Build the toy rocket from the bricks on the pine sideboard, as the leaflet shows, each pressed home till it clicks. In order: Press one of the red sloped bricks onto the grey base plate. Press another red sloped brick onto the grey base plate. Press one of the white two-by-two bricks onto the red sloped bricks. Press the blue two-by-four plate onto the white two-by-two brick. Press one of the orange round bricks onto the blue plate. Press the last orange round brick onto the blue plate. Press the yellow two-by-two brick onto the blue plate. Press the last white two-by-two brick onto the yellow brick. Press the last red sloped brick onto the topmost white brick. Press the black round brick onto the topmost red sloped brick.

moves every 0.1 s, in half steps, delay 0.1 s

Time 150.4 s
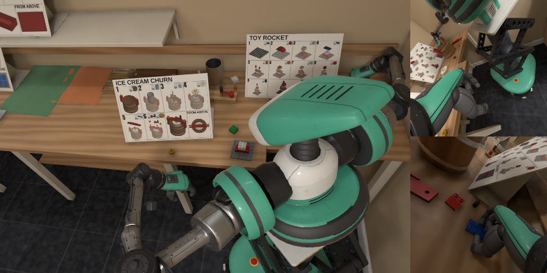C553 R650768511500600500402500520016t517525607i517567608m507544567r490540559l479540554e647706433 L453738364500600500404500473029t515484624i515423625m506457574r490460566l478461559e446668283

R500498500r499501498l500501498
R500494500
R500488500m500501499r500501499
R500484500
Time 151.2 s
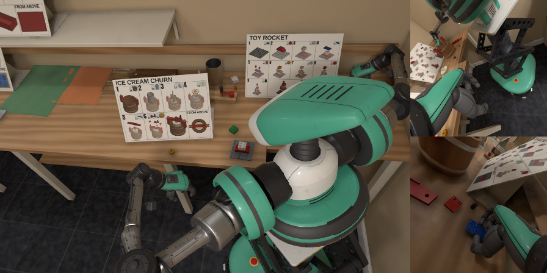C553 R650764511500600500402500520016t517525607i517567608m507545563r490543556l478541551e648705433 L453738364500600500404500473029t515484624i515423625m506457574r490460566l478461559e446668283

R500488500
R500492500
R500496500
hold
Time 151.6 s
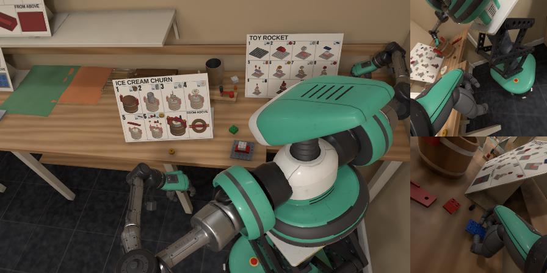C553 R650762511500600500402500520016t517525607i517567608m507545563r490543556l478542551e649704432 L453738364500600500404500473029t515484624i515423625m506457574r490460566l478461559e446668283

hold
R498474499
R496446499500498500500e520468488
R489414496501492498500
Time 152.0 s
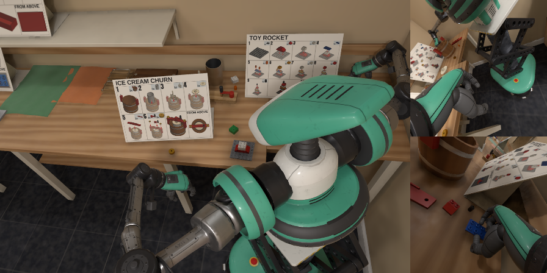C553 R650759511500600500402500520016t517525607i517567608m507545563r490543556l478542551e650703432 L453738364500600500404500473029t515484624i515423625m506457574r490460566l478461559e446668283

R481400495500488500500
R470390495500484500500
R460390493499480502500
R447396488499472502500
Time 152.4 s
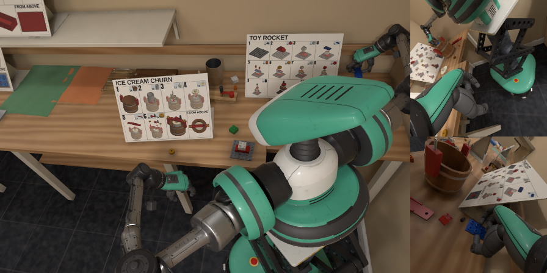C553 R645739510500600500401500511016t517525607i517567608m507545563r490543556l478542551e654694430 L453738364500600500404500473029t515484624i515423625m506457574r490460566l478461559e446668283

R436406484499468502500
R423422478500468500500
R411440476500468500500
R399460474498472499500
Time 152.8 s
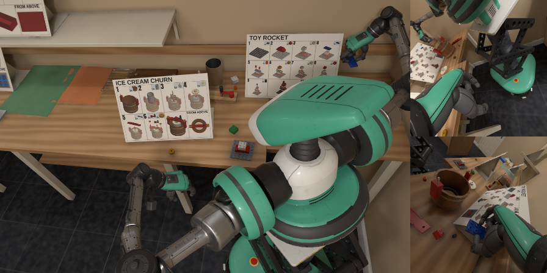C553 R631720507500600501401500489016t517525607i517567608m507545563r490543556l478542551e652691433 L453738364500600500404500473029t515484624i515423625m506457574r490460566l478461559e446668283

R392472473497476501500
R393484471499480502500e487516512
R394492469499482502500e484518513
R395496461499482502500e485520511
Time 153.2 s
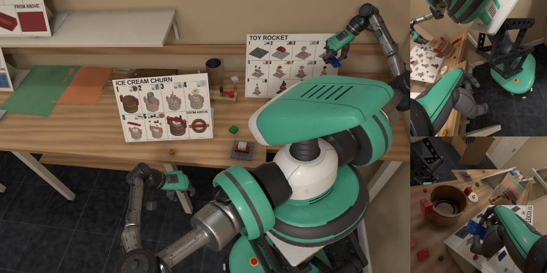C553 R610715501501600500404501472016t517525607i517567608m507545563r490543556l478542551e649694435 L453738364500600500404500473029t515484624i515423625m506457574r490460566l478461559e446668283

R395496455499480502500e482522512
R397498449499480502500
R399498446499478502500
R401500440499476502500
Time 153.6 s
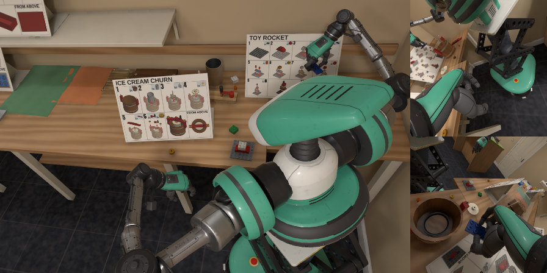C553 R588714492501600500409501459016t517525607i517567608m507545563r490543556l478542551e646698438 L453738364500600500404500473029t515484624i515423625m506457574r490460566l478461559e446668283

R404500437499476502500e476512517
R406502433499474502500e474508518
R408504432499474502500
R409504430499472502500
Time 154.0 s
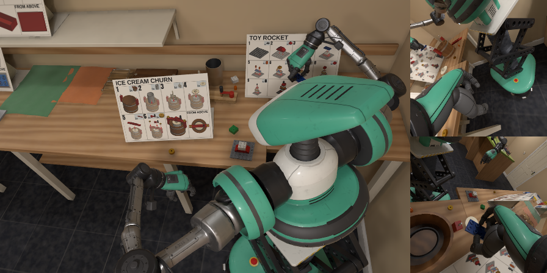C553 R569715479501600501418501443016t517525607i517567608m507545563r490543556l478542551e640701442 L453738364500600500404500473029t515484624i515423625m506457574r490460566l478461559e446668283

R413502432499472502500e451518526
R423500438499474502500e456504526
R435500447497476501500e457504522
R450500457497482501500
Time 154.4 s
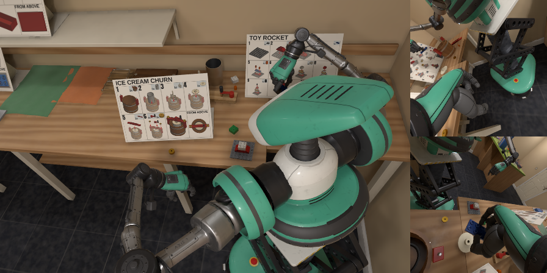C553 R552715465501600501430501429016t517525607i517567608m507545563r490543556l478542551e630705447 L453738364500600500404500473029t515484624i515423625m506457574r490460566l478461559e446668283

R462500466499486502500
R480502479
hold
hold
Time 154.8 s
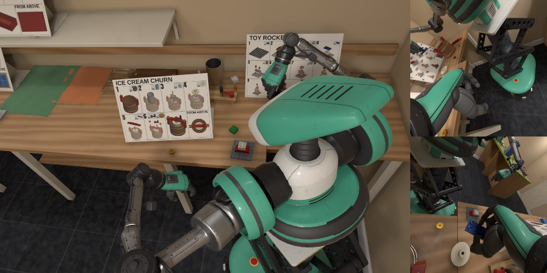C553 R545715459500600500436500423016t517525607i517567608m507545563r490543556l478542551e624706450 L453738364500600500404500473029t515484624i515423625m506457574r490460566l478461559e446668283

hold
hold
hold
Re512476502
Re524454505
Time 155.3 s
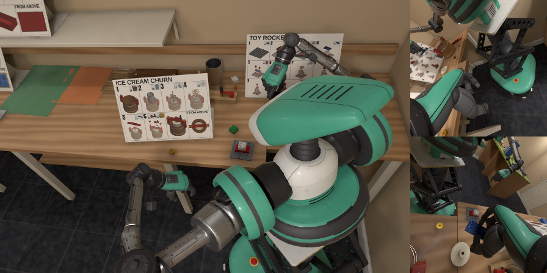C553 R545715459500600500436500423016t517525607i517567608m507545563r490543556l478542551e624706450 L453738364500600500404500473029t515484624i515423625m506457574r490460566l478461559e446668283

R500498500e529444503
Re529438503
R502498501500500500500e528438500
Re518452498
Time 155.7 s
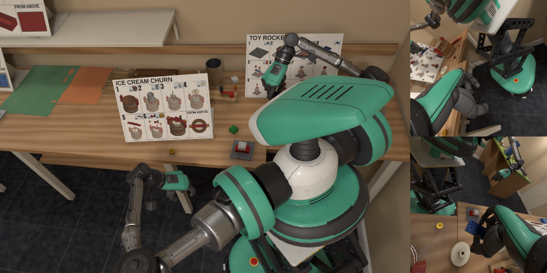C553 R545715459500600500436500423016t517525607i517567608m507545563r490543556l478542551e629697450 L453738364500600500404500473029t515484624i515423625m506457574r490460566l478461559e446668283

Re516454498
Re514458497
Re512460496
Re508462497
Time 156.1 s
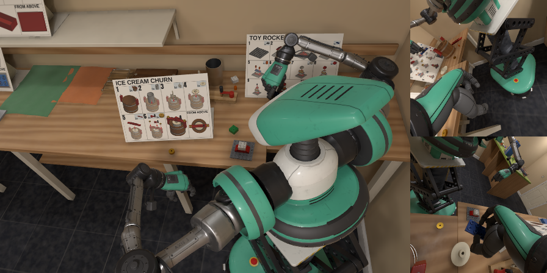C553 R545715459500600500436500423016t517525607i517567608m507545563r490543556l478542551e632688450 L453738364500600500404500473029t515484624i515423625m506457574r490460566l478461559e446668283

Re508460495
Re506466496
hold
hold
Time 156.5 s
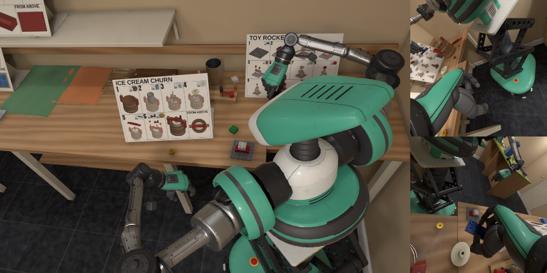C553 R545715459500600500436500423016t517525607i517567608m507545563r490543556l478542551e633680449 L453738364500600500404500473029t515484624i515423625m506457574r490460566l478461559e446668283

hold
R482512486500496500500
R461526468500490500500
R442540452498484499500e452502524
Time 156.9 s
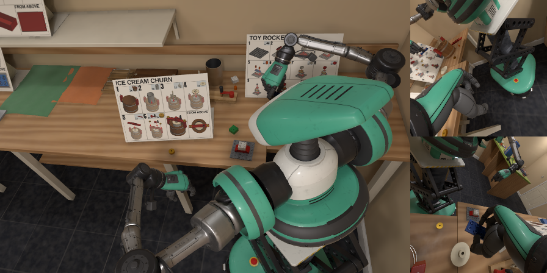C553 R544716459500600500437500422016t517525607i517567608m507545563r490543556l478542551e633679449 L453738364500600500404500473029t515484624i515423625m506457574r490460566l478461559e446668283

R431546441498478499500
R426552437499474497500
R426556437499472497500
R426556441498472499500e409518525
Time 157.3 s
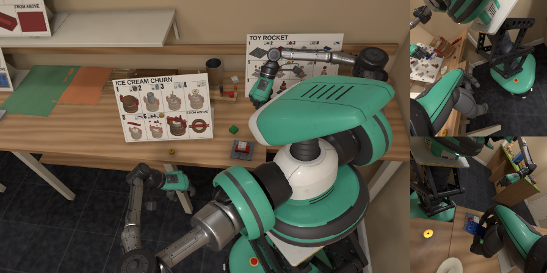C553 R531725447502600499449500414016t517525607i517567608m507545563r490543556l478542551e621681455 L453738364500600500404500473029t515484624i515423625m506457574r490460566l478461559e446668283

R428560442498472499500e409518518
R433566446500474500500e409524512
R442572452500476500500e414530505
R456572464500482500500
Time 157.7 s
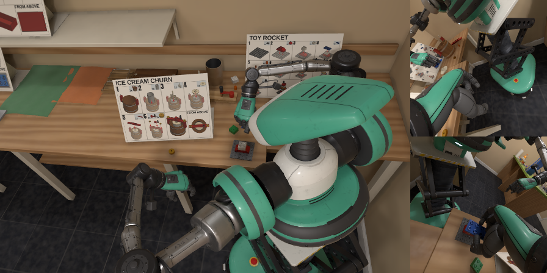C553 R516738436504600499467500406016t517525607i517567608m507545563r490543556l478542551e602685459 L453738364500600500404500473029t515484624i515423625m506457574r490460566l478461559e446668283

R473566476500490500500
R487554489500496500500
R495538496
R499520502
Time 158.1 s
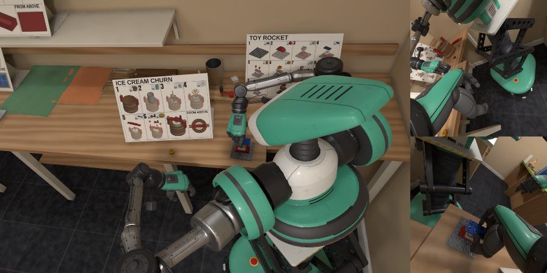C553 R510752430505600499476500403016t517525607i517567608m507545563r490543556l478542551e592692459 L453738364500600500404500473029t515484624i515423625m506457574r490460566l478461559e446668283

hold
hold
hold
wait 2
R498500499498498495500
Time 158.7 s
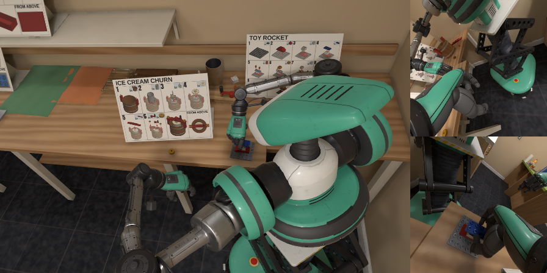C553 R510754430504600499476500403016t517525607i517567608m507545563r490543556l478542551e592693459 L453738364500600500404500473029t515484624i515423625m506457574r490460566l478461559e446668283

R498500499497498490500
R496502499497498486500
R498502499497498486500
R498502499
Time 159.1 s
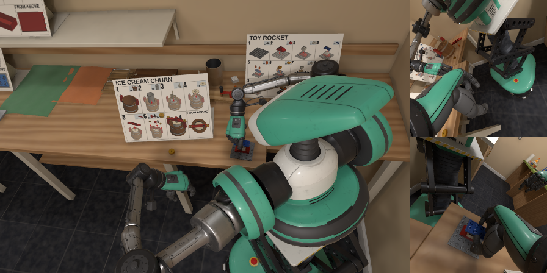C553 R510754430510599497477500403016t517525607i517567608m507545563r490543556l478542551e588693458 L453738364500600500404500473029t515484624i515423625m506457574r490460566l478461559e446668283

hold
Ri502491496
hold
hold
